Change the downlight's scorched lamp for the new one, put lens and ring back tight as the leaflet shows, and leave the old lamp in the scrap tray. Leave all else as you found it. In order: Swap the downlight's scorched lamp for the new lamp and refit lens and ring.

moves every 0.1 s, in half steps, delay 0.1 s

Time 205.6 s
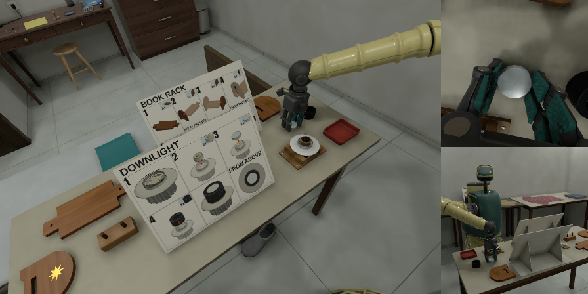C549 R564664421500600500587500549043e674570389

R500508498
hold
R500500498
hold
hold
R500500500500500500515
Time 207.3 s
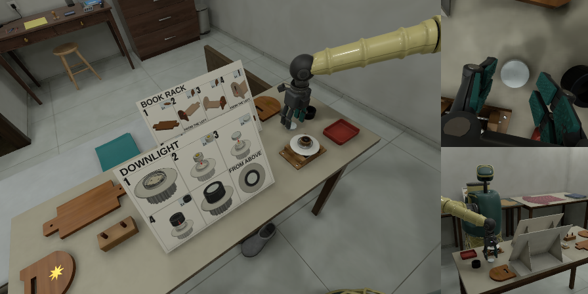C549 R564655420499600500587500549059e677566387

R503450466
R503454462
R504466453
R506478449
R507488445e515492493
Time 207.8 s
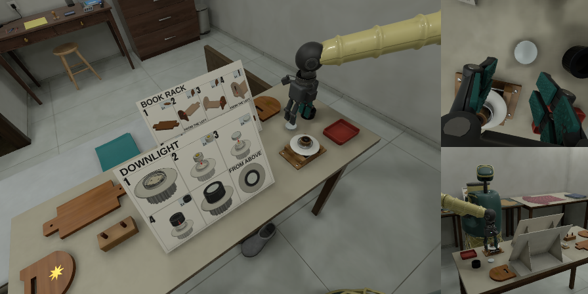C549 R565643409499600500587500549059e681560383

R505492441
R503496442
R503498442
R505502441
R507508445e508500497
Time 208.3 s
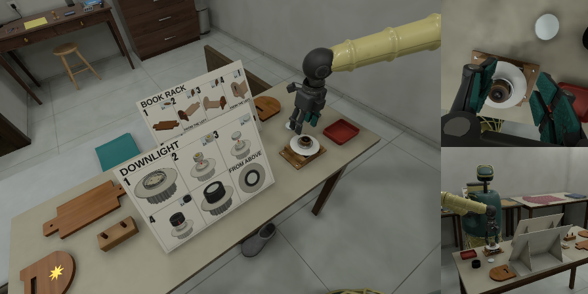C549 R567642393499600501587500549059e684557381

R506514459
R504516474
R501510486
hold
hold
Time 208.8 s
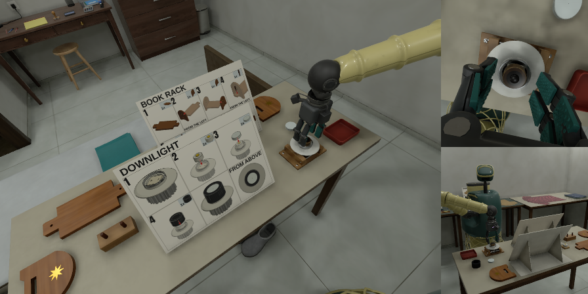C549 R568645385500600500587500549059e685558381

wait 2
R500502500
R498506500
R498510500
R500512500
R500514498
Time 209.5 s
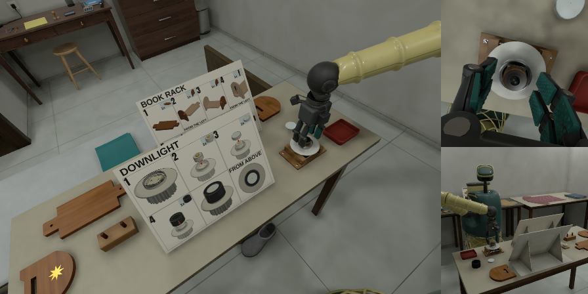C549 R568647386500600500587500549059e684558382

R500514500
R500512500
R500508500
hold
hold
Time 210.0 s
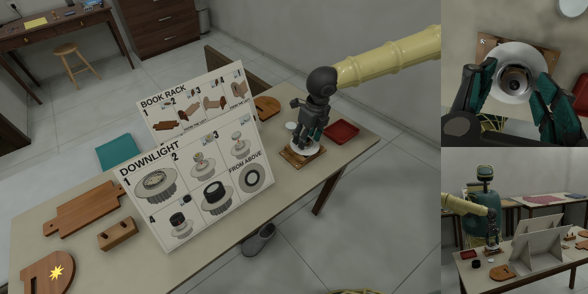C549 R568650386500600500587500549059e684559382

hold
R500498500500500500468
hold
hold
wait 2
R500500500500500500492
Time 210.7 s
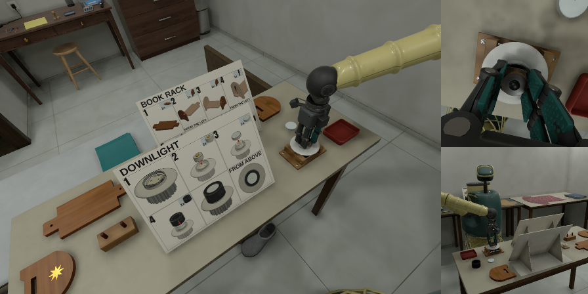C549 R568650386500600500587500549032e684559382

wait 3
R500498500
R500496500
R500494500
R498492500
hold
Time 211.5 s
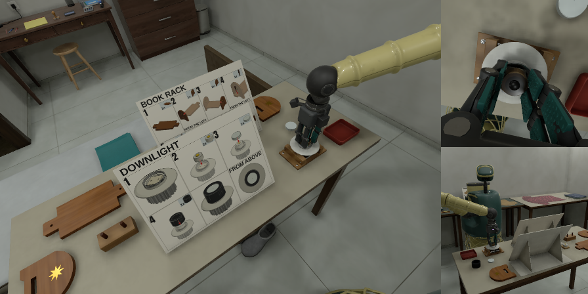C549 R568649386500600500587500549032e684559382

R500496500
R500496500
hold
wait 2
R500496500
R500492500
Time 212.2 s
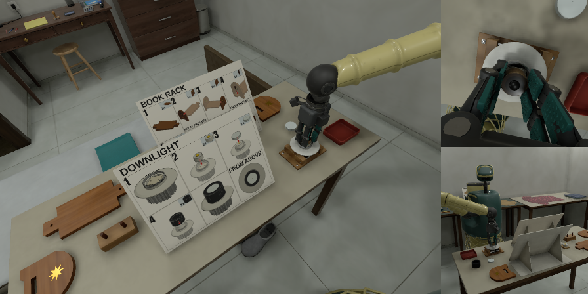C549 R568648386500600500587500549032e684559382

R500488500
R500490498
R500490498
R500488500
R500480500
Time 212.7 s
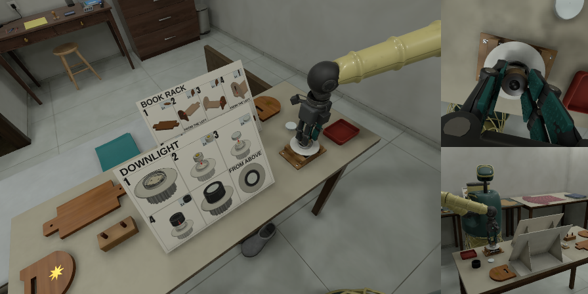C549 R568646386499600500587500549032e685558381

R500472498e504496496
R500468498
R500470498
R500480498
hold
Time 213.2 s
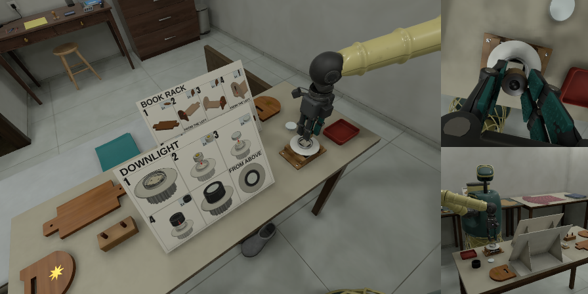C549 R568638386499600500587501549032e686556379

R498500500
hold
R502500500
R512500505
R525500514
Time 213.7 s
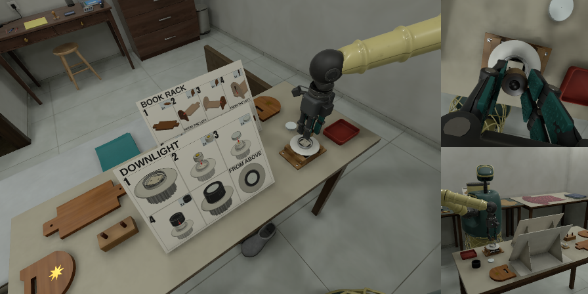C549 R568638386500600500587500549032e687556379

R542502522500498500500
R555504527e554530497
R561504529500498498500
R561502529
R559500527502498498500
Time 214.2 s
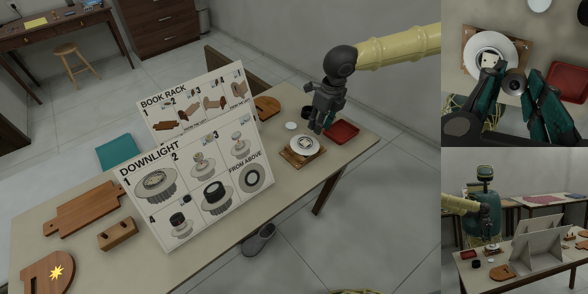C549 R582639393500600500587501550032e701563378

R559500527502498500500
R559506527500498500500e558540493
R561512527500498498500
R557520527500498498500
R552524526500498498500
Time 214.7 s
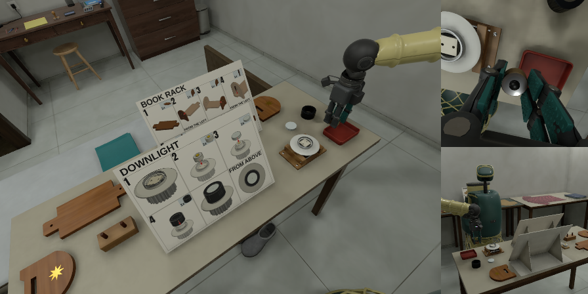C549 R598641401500600500586500552032e717573376

R546530522
R540538519502498500500
R527546512
R514552505e512530503
R506546501
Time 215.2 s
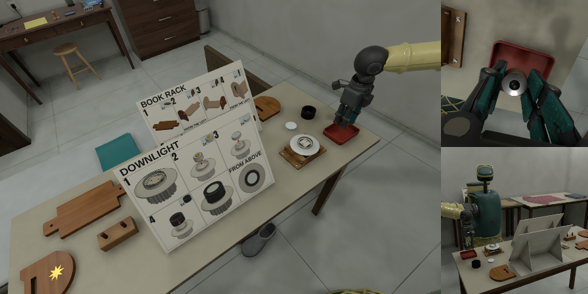C549 R609652406500600500585500553032e725583375

R502534500
R500520498
R498510498
R498506500
R500506500
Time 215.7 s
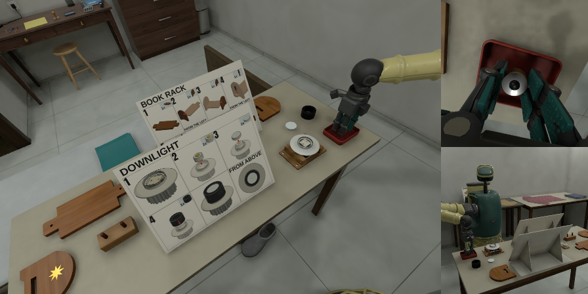C549 R609659406500600501585500553032e724584375

R500506498
R498506498
R498506498
R500504500
hold
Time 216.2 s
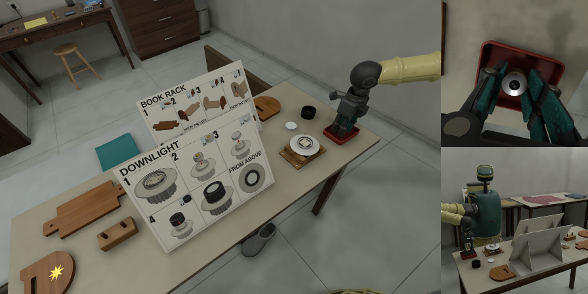C549 R609661406500600501585500553032e724585375

hold
hold
R500502500500500500524
hold
hold
R498500498
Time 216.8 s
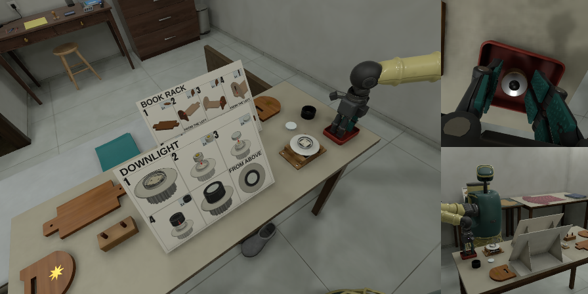C549 R609661406499600500585500553056e724585375

hold
hold
hold
R500476500
R500452500
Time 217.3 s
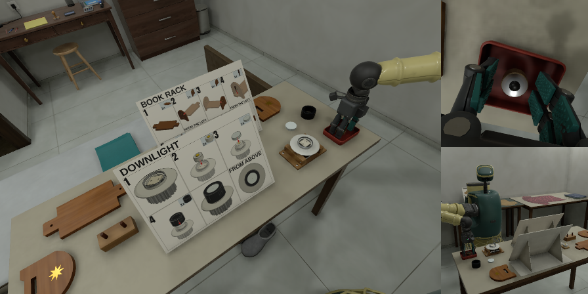C549 R609660406499600500585500553056e725584375

R500442498
R500444496e502490496
R493450493500502498500
R485452485500506498500
R472436474500512500500
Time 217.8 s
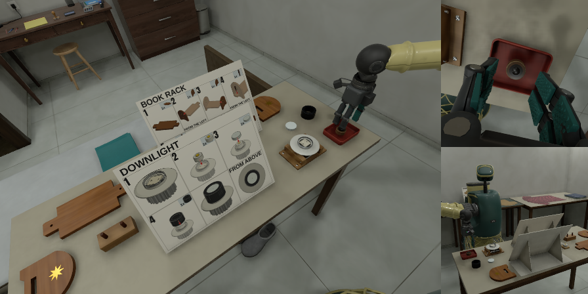C549 R608645404500600500586500551056e724579374

R461420465500516500500
R454418460500518500500
R450422456498520500500e459444496
R448426454498520500500
R444430453500520500500
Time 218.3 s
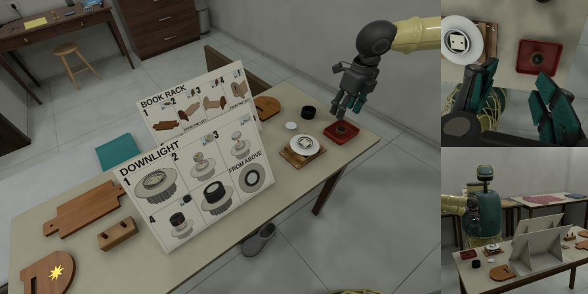C549 R596624394500600500594500535056e714564372

R437434449500522500500
R433442448500522500500e441438489
R431446444498522500500
R428452440498522500500
R424454438500524500500
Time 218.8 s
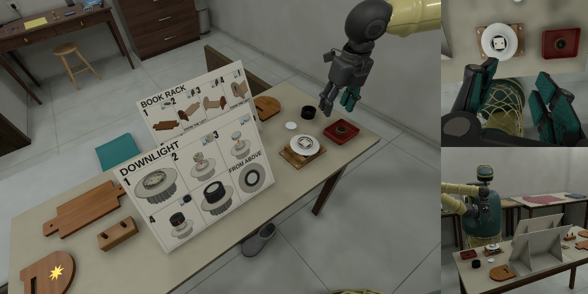C549 R578608379500600500599500515056e697545368

R422458439500524502500e428442480
R425460440500522502500
R427460442498522500500
R425458442498524500500
R423460441500524502500e427454470
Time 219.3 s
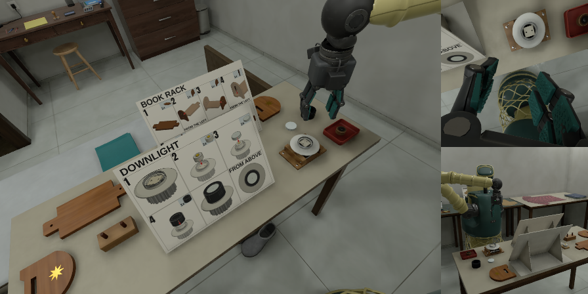C549 R557597362501600500600499492056e676529360

R425462442500522502500
R425468444500522502500
R423472441500524500500
R419474441500526500500
R413480445498528502500e416472459
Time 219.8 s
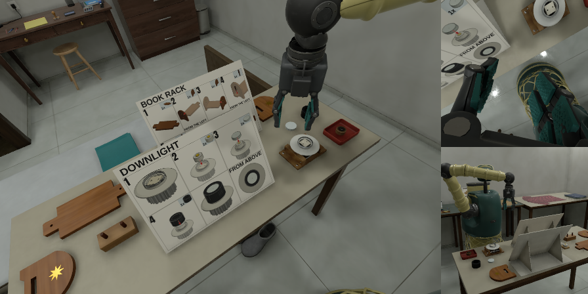C549 R535588346501600501595499470056e655517349

R411486450498528502500
R412492454500528502500
R412494456500528502500
R410494454500528500500e412490458
R408494456500528500500
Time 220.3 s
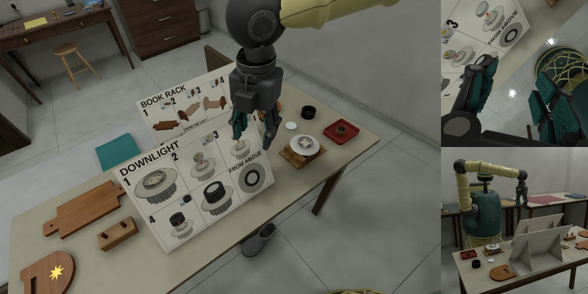C549 R511585333501600500584500445056e630512337

R408496454500528502500
R407494450500528502500
R409494452500530502500
R408496456500530502500e413512451
R408496458500528502500
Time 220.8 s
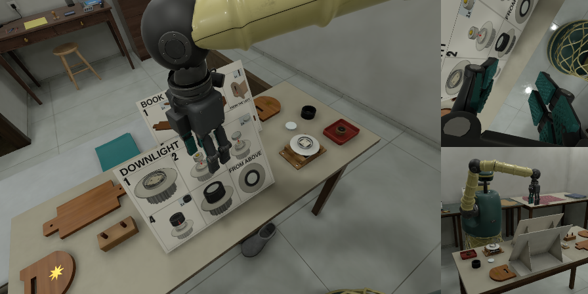C549 R486584320501600500565500424056e605513322

R410496458500528502500
R410494456500530502500
R412492456500528502500
R427494464500522500500
R448498476500516502500
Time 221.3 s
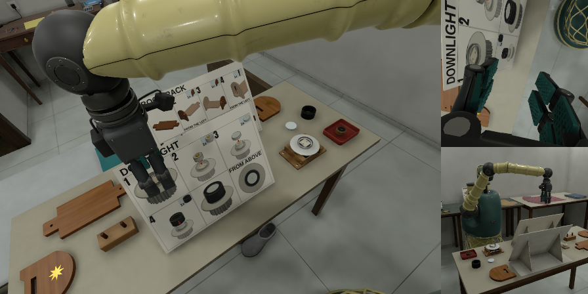C549 R462582309501600500544499410056e582520308

R475498488500508502500
hold
hold
hold
hold
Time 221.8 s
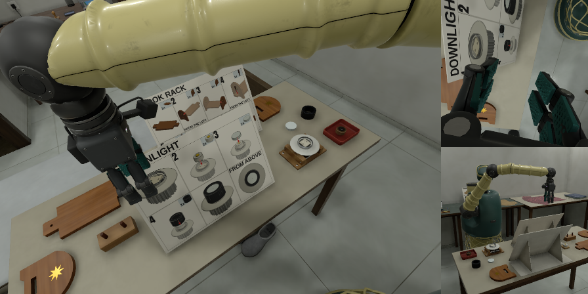C549 R459582307500600500541500409056e579522306

R500500500
R500500502
hold
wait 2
R501498490496496502540
R502494478492488505540
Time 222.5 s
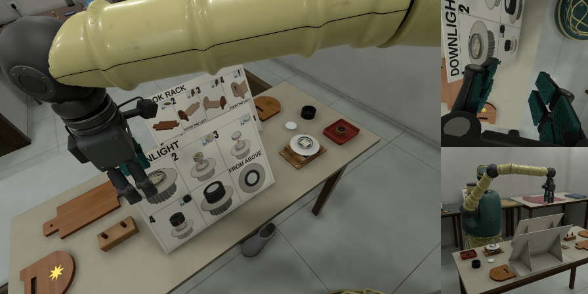C549 R459582306499600499542499409065e580522306

R505490465486482505540
R506488455481478508520
R504490451479474508500
R504488453479474508500
R504486451479474508500e508514543
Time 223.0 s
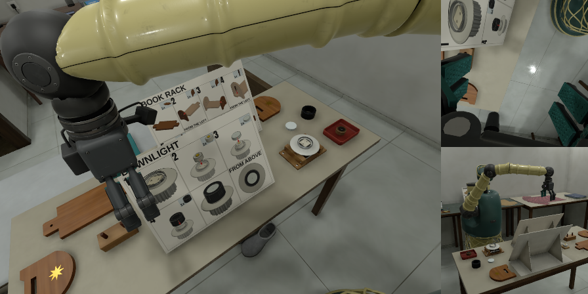C549 R460579295495598482561489421112e583522313

R504486451479474508500
R504488451479474510500
R504488449479474510500
R506486449479474508500
R506486451477474508500
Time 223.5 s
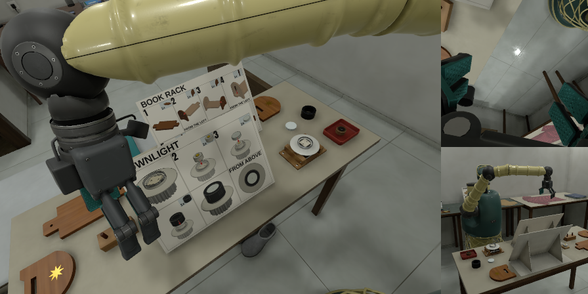C549 R461575281494592462579481442112e583526323

R506486451477474508500
R506486451479474508500
R508486451479476508500
R508488451479476508500
R508488453479474508500
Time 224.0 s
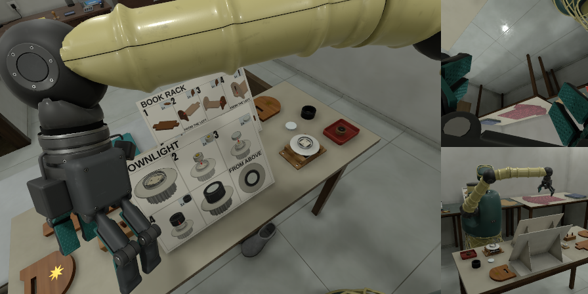C549 R463571268498583444592479466112e580533330

R506488453479474508500
R505490461482480506500
R504492474488486503500
R503494486492492503500
hold
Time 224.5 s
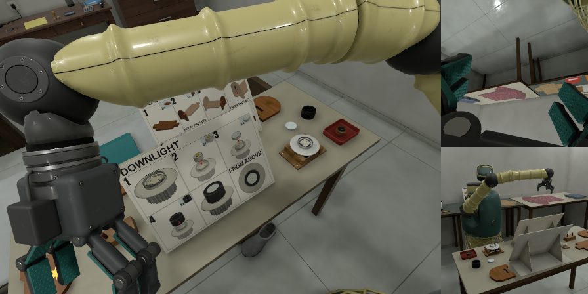C549 R464569259505575434597480485112e576539333

hold
hold
R491502509506498501500
R480506524514498505500
R469508537521496508500
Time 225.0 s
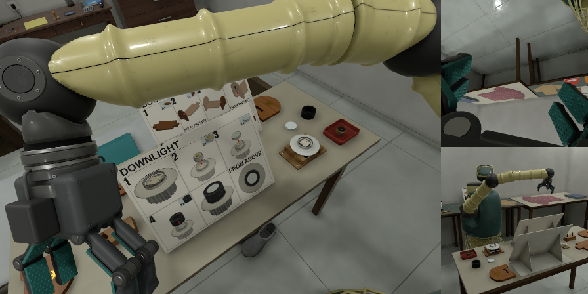C549 R462570262504578437597483485112e575538331

R462508546527494512500
R458510550531494511500
R458512552531494511500
R459510554531494511500
R459510556533494511500
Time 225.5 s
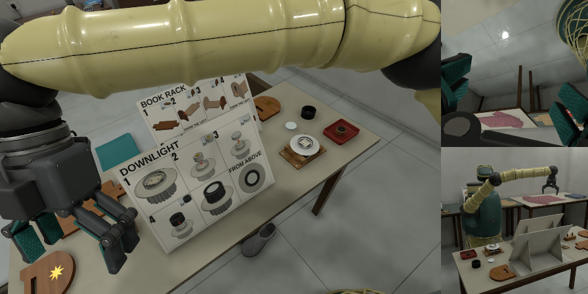C549 R451572276499591459599496489112e569537320

R457510554533494511500
R456512552531494513500
R457512556531494513500e481506472
R459512556533494511500e478516482
R459510554533494511500e475524494
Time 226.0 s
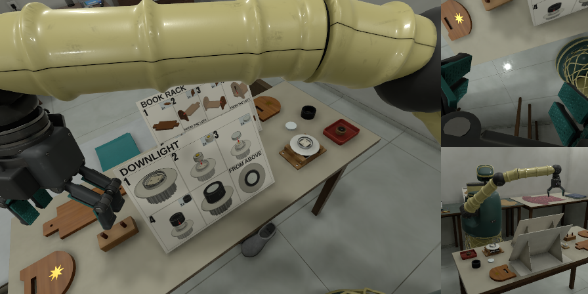C549 R440575291490599487599510496112e563540312

R456510552531494513500e478526500
R457508554531494513500e478530502
R457506554531494513500e476530502
R454510550533494511500e476532504
R456510552533494511500e478532504
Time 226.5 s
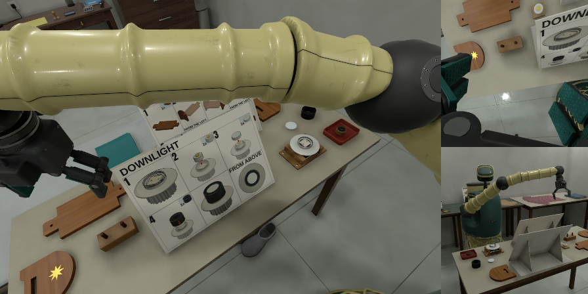C549 R428577305479597514598520506112e556548313

R456510552531492513500e483532508
R459510554531494513500
R459508554531494513500e490516501
R460504550531494513500e489522509
R466506543525494510500
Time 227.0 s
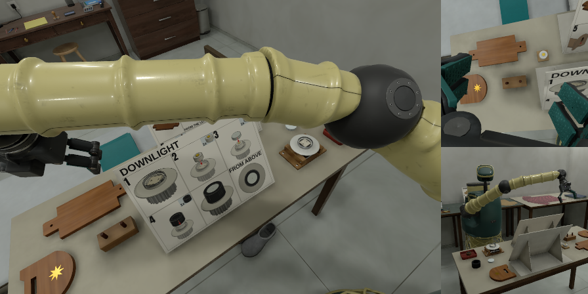C549 R416580320468587538594527519112e552555313

R475506530519496508500
R487502513512498505500
hold
hold
hold
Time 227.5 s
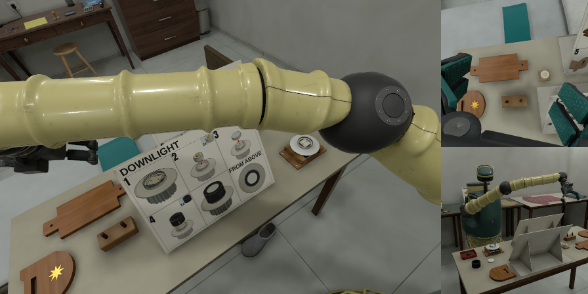C549 R413580324464582545593528523112e551556313

hold
R500500500
Re501498508
hold
Re501490510
Re501486510
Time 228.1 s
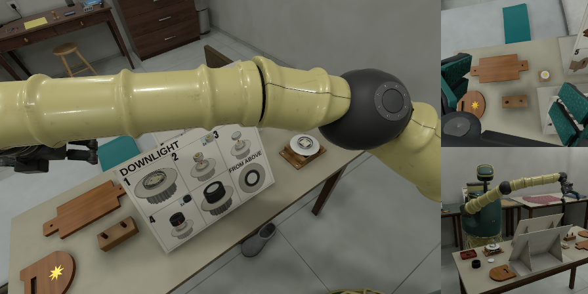C549 R413581324464582545593528523112e551555314

Re503482510
Re503482510
Re503480512
R500500500e501478512
Re501476512
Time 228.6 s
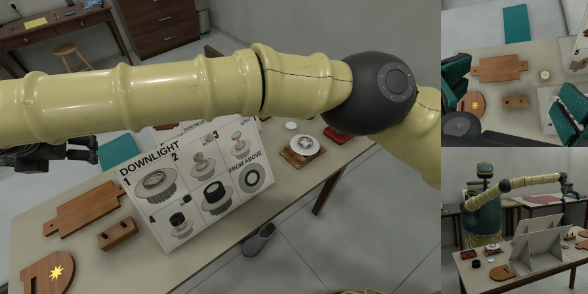C549 R413580324464582545593528523112e551550317

Re501474514
Re501472514
Re501470514
Re501470514
Re501470514
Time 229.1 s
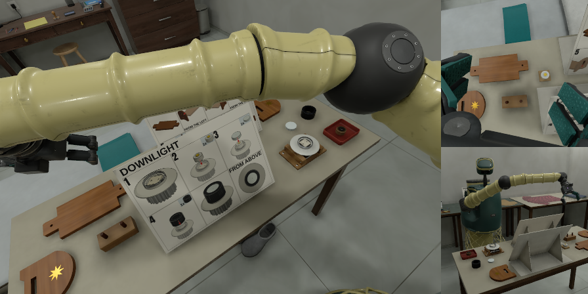C549 R413580324464582545593528523112e552542321

Re499470512
Re499470512
R500502498e499470512
Re499468510
Re499468510
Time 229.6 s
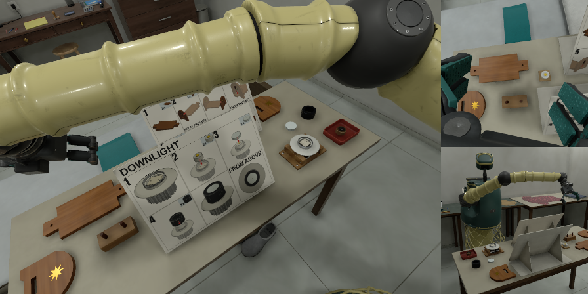C549 R413581324464582545593529523112e551534324

Re499470510
Re499472510
Re499472510
Re497470508
Re497470508
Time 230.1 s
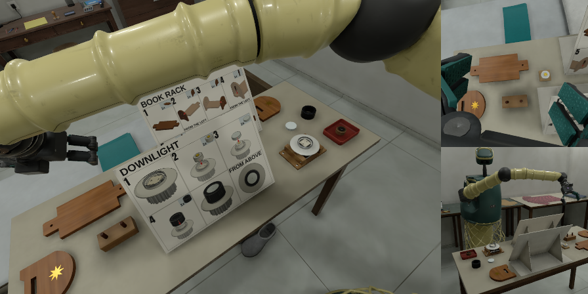C549 R413581324464582545593528523112e550525326

Re497472508
Re497474508
R502498500e497476506
Re499478506
Re496480504
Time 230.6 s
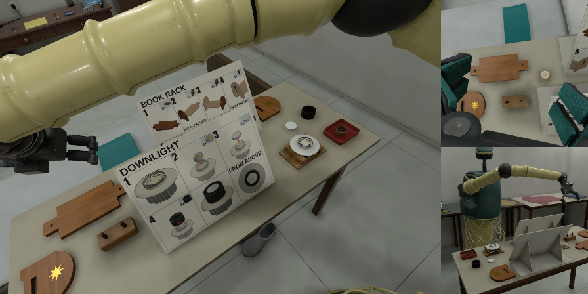C549 R413581324464582545593528523112e549519328

Re496482504
Re496484502
R500498500e498486502
Re498488502
hold
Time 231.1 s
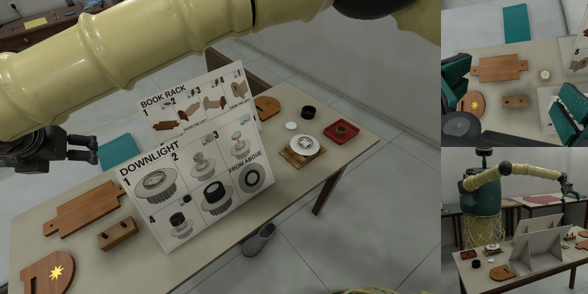C549 R413581324464582545593528523112e549514329

R500498500e500492502
hold
hold
hold
hold
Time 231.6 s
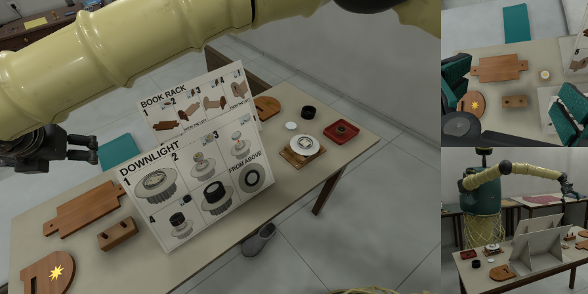C549 R413580324464582545593528523112e548513329

hold
R502498502
R502498504 B500500501
B500500502
R502500502 B500500504
R502500504500502500500 B500500505
R505500508 B500500505
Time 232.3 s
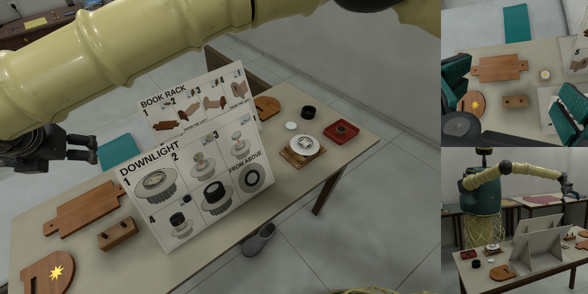C549 R413580323464582544593528524112e548513329

R507498513500502500500 B500500506
R508498517 B500500508
R508498517500502500500 B500500508
R510500517500504500500 B500500509
R512500523 B500500510
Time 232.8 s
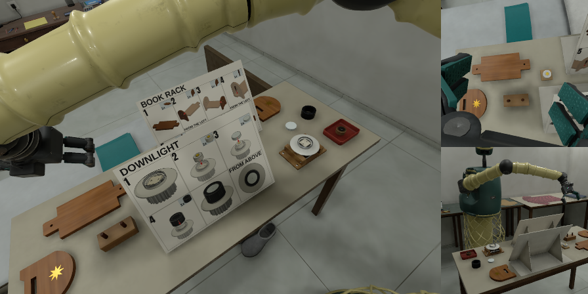C549 R412580322463582544593529524112e546512329

R514498527500504500500 B500500511
R515498531500504500500 B500500512
R515500531500504500500e512498523 B500500513
R517500533500504500500 B500500514
R517500539500506500500 B500500515
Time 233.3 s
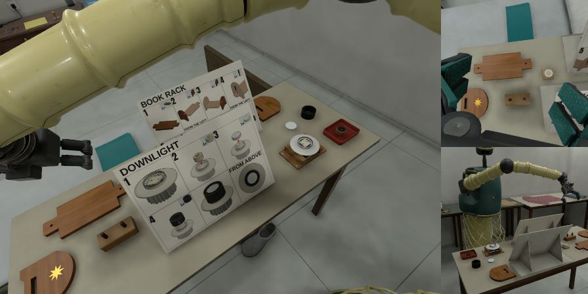C549 R411580320463582544592529525112e545510331

R520498540500506500500 B500500515
R522498540500506500500e517498529 B500500516
R522498546500506500500 B500500517
R522500548500506498500 B500500518
R522500548500508498500 B500500518
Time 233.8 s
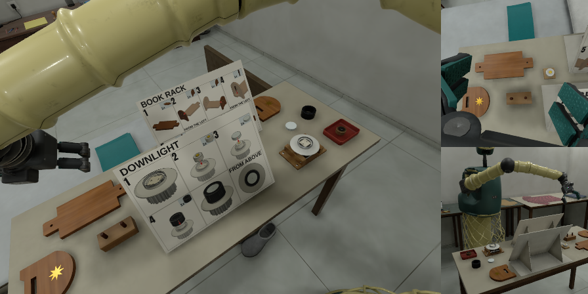C549 R410580319462582544592529526112e543509334

R524500548500508500500e521496530 B500500519
R527500554500508500500 B500500519
R527500558500508500500 B500500520
R527498558500508500500e523492536 B500500521
R527498556500508500500 B500500522
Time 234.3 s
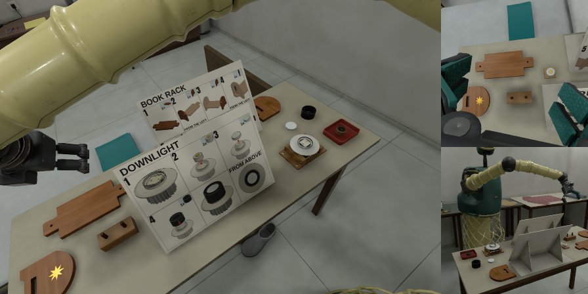C549 R410580318462582544592529526112e541507336

R527500560500508500500 B500500522
R530500564500508498500e527496536 B500500522
R532498565500510498500 B500500523
R532498565500510500500e528494540 B500500523
R532498565500510500500 B500500523
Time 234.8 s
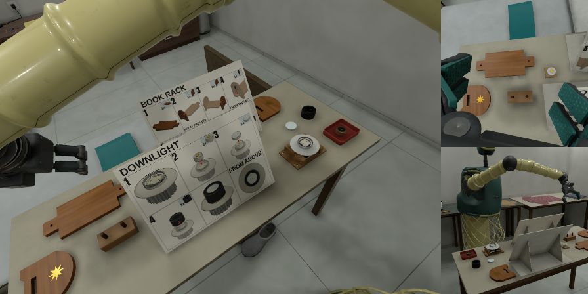C549 R410580317462582543592529526112e538504340

R532500567500510500500 B500500524
R532500567500508500500e530494542 B500500525
R532500569500508498500 B500500525
R533500573500510498500e532496541 B500500525
R535498573500512500500 B500500524
